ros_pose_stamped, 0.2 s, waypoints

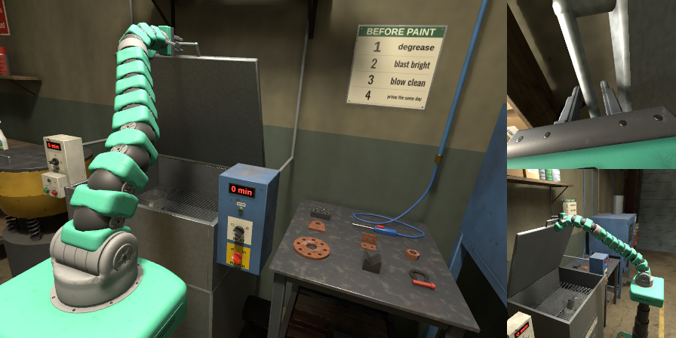R 797 301 785, 100 1 0, 0 0 -100, 33. Camera -340 -480 653, 90 30 -31, 34 -94 7
pose: {position: {x: 0.7968, y: 0.3009, z: 0.7849}, orientation: {x: -0.502, y: 0.500, z: -0.497, w: 0.501}}
gripper: {position: 0.0330}

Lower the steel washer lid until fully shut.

pose: {position: {x: 0.7963, y: 0.3016, z: 0.7848}, orientation: {x: -0.502, y: 0.498, z: -0.498, w: 0.502}}
gripper: {position: 0.0260}
